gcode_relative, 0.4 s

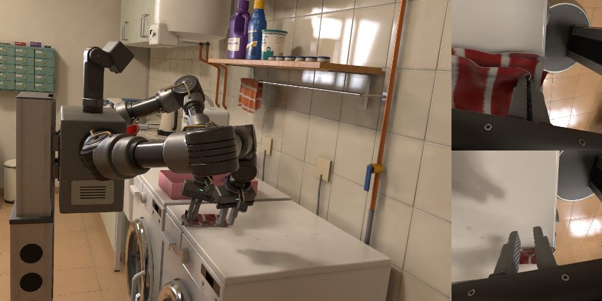R 415 -283 941, 0 42 -91, -100 -8 -4, 20. L 376 -59 872, -20 4 -98, -95 22 21, 3. Base. Camera -46 -1429 1375, 35 92 -18, 94 -34 8

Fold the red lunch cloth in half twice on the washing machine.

T2 G91 G1 X2.8 Y-1.2 Z-1.2 A-0.4 B-1.6 C0.0 S3.4
